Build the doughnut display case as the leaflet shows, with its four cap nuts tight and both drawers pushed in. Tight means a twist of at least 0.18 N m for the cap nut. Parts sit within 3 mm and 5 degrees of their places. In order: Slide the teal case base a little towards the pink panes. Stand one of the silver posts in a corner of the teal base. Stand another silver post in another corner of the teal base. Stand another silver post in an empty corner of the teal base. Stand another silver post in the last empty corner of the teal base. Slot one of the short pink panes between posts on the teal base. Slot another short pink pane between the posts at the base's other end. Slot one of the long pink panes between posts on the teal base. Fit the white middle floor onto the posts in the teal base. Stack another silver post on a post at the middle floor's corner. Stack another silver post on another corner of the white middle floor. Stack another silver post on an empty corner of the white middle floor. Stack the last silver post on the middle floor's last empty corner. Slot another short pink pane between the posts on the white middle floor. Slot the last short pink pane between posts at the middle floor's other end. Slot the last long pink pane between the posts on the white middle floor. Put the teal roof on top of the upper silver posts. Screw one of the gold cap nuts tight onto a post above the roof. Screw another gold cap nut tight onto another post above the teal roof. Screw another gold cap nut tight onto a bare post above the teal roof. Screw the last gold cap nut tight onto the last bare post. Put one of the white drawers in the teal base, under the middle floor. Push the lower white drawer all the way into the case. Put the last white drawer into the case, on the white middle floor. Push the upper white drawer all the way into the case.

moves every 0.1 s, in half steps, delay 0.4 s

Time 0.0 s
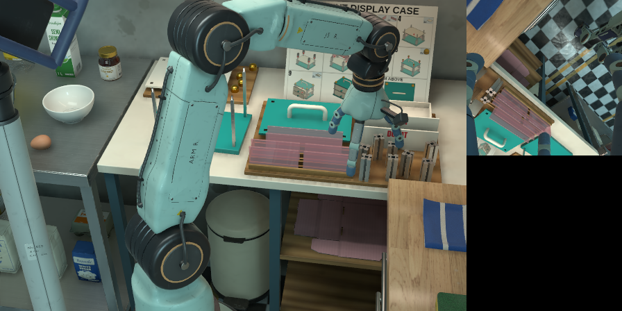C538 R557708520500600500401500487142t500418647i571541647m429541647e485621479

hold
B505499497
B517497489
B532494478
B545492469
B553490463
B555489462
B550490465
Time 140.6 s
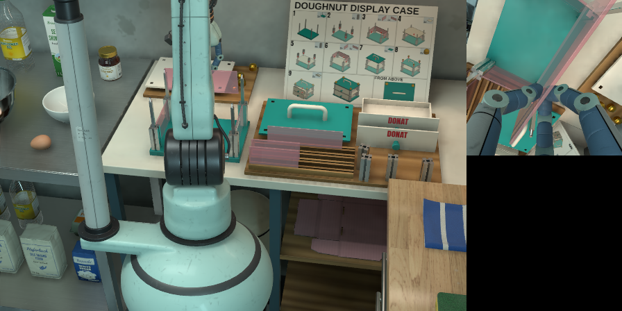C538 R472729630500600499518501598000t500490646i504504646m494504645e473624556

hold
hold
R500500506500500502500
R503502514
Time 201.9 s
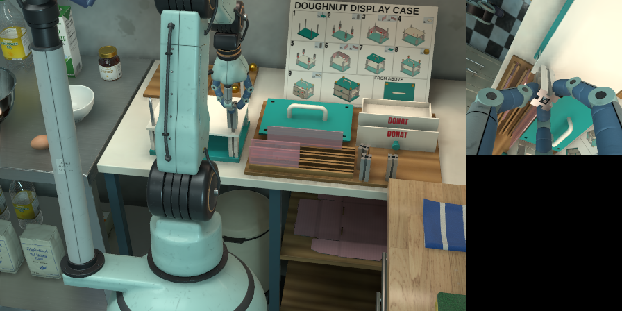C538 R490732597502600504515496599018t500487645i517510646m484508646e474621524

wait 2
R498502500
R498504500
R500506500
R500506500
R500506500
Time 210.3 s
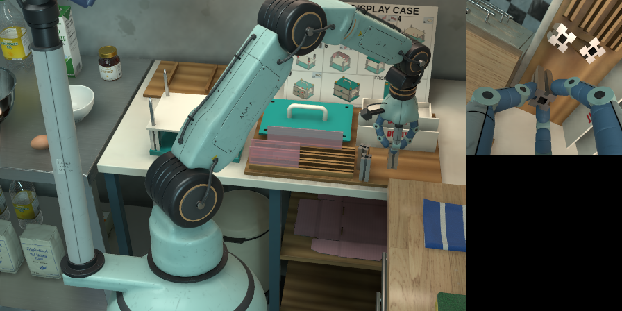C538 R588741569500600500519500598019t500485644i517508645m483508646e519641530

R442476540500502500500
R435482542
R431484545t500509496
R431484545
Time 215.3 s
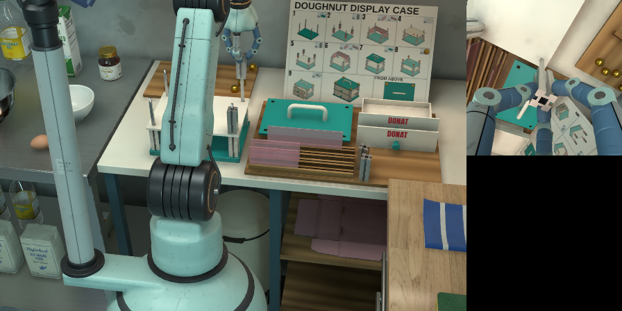C538 R496717633500600503521497598019t500485644i516509645m483509646e479635548

hold
hold
hold
R500504500
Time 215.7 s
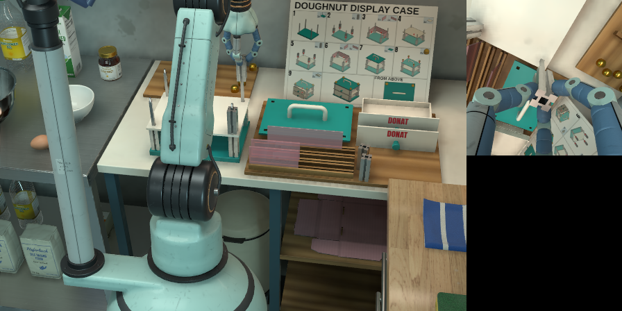C538 R496719633500600503521497598019t500485644i516509645m483509646e479635548

R500512500
R500522500
R500528500
R500530500
R498528500
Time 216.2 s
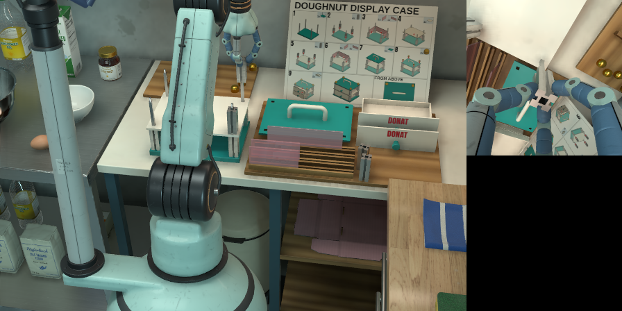C538 R496720633500600503521497598019t500485644i516509645m483509646e479635548

R498528500
R500528500
R500526500
R498522500
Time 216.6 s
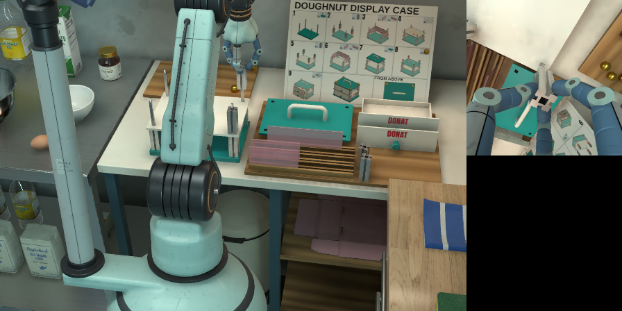C538 R496726633500600503521497598019t500485644i516509645m483510646e479637550

R498518500
R500514500
hold
hold
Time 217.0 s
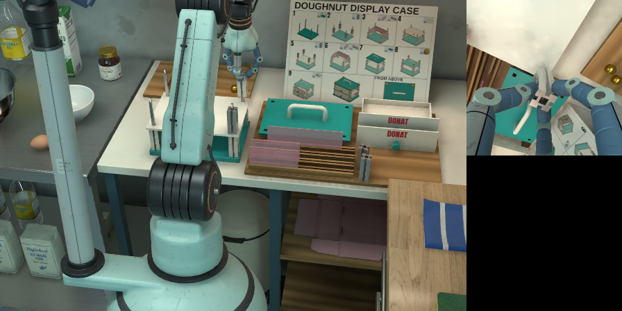C538 R496732633500600503521497598019t500485644i516509645m483510646e479638551

hold
R498500500
R498502500
R498504500
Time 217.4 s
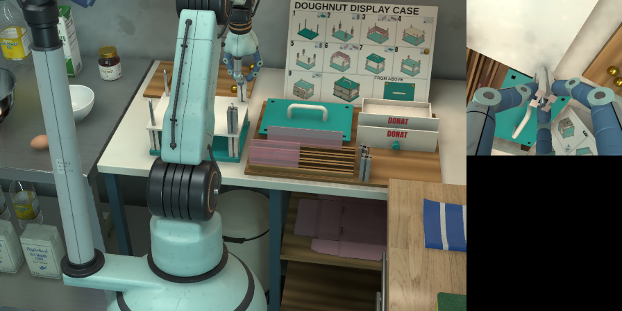C538 R496733632500600503521497598019t500485644i516509645m483510646e480638552

R498506500
R500506500
R500506500
R498504500
R498504500
R498504500t499503498i473495485
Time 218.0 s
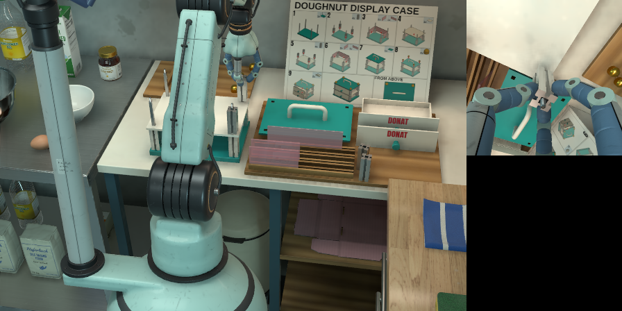C538 R496734632500600503521497598019t500485644i516509645m483510646e480639552

R500506500
hold
hold
hold
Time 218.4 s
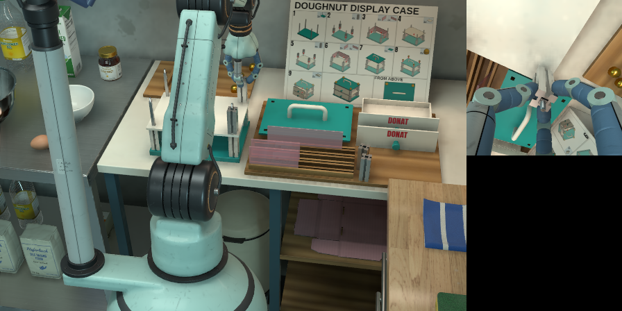C538 R496735632500600503521497598019t500485644i516509645m483510646e480639552

R498500500t500502500i487496494m514495494
Rt500501500i499500500m501500500
Rt500498500i502501500m498501500
Rt500496500i503502500m497503500
Rt500489501i507505500m494505500
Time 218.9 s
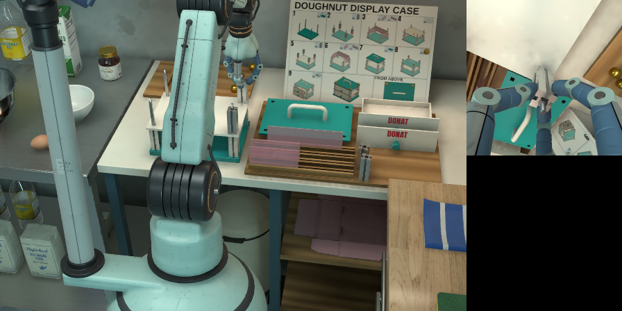C538 R496736632500600503521497598019t500485644i516509645m483509646e480639553

Rt500485501i508505500m493506500
Rt500485502i505504501m495504501
Rt500495501m498501500
hold
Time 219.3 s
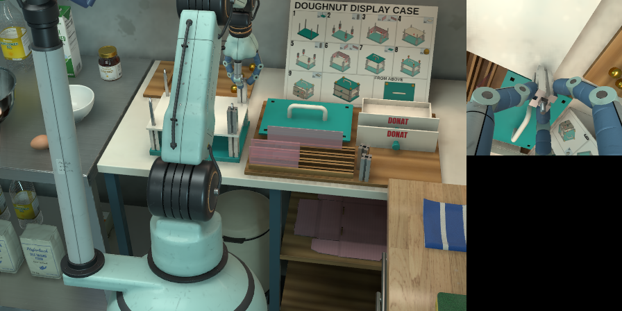C538 R496736633500600503521497598025t500483644i519510646m479511646e480639553

hold
hold
R502482500
R504462500
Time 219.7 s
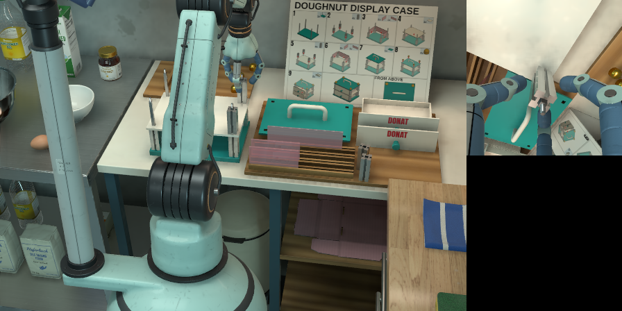C538 R496736633500600503521497598044t500469646i526515647m474515646e480639553

R508444497
R516438493500498500500
R535460480500484500500
R554488464500472500500i499499500
R565506456498466500500t500503499i495496498m504498499
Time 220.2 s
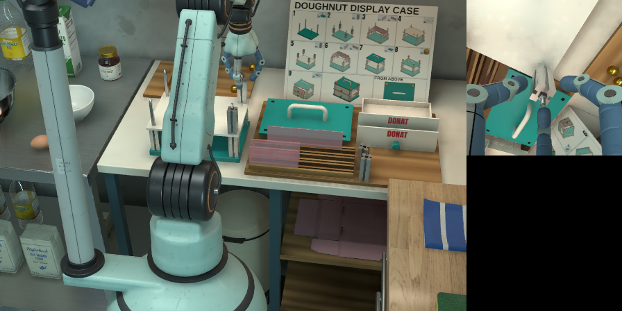C538 R496731632500600503521497598044t500470646i525515647m474515646e480637550

R571514451498464498500t500499500i500499500m500501500
R573520451500464498500t500500501m500500501
R571518451500466498500t500499501i501501501
R573518449498466498500t500503499i496498499m504497499
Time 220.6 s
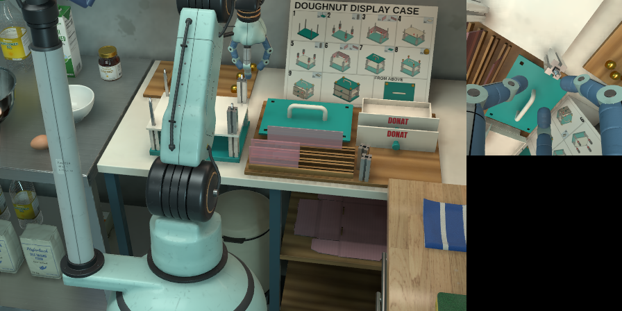C538 R505724627499600503507497600043t500470646i525515647m474515646e483634545

R573518449498464498500t500501500i501501500m500500499
R571518451498464500500m499501500
R573516449498466500500i502501501m498501501
R573518449500466498500
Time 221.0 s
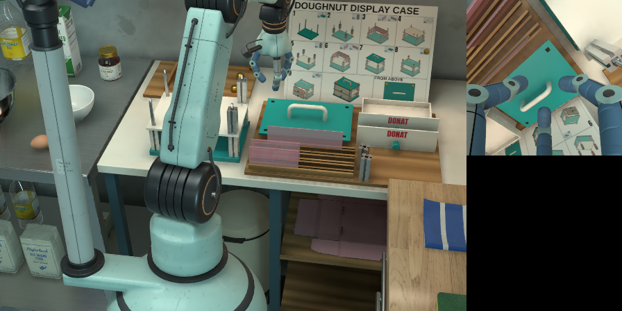C538 R521728616499600503480497598042t500470647i524514647m475515647e488632541

R573518449500464498500
R571518449498464498500
R573520449498464498500t500501500m501500500
R573518451500466498500
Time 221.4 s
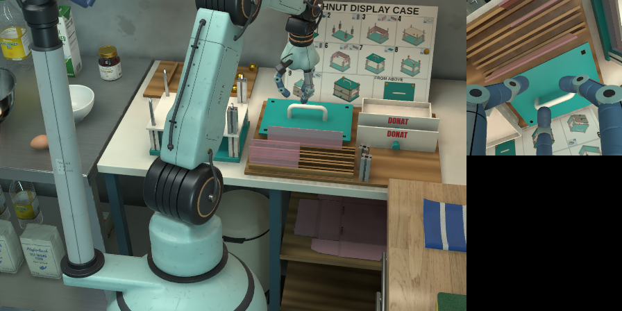C538 R536732605498600501455498589042t500471647i525514647m475514647e494632538

R571518451500466498500
R573518451500464498500
R571522453498466498500
R560534460498472498500
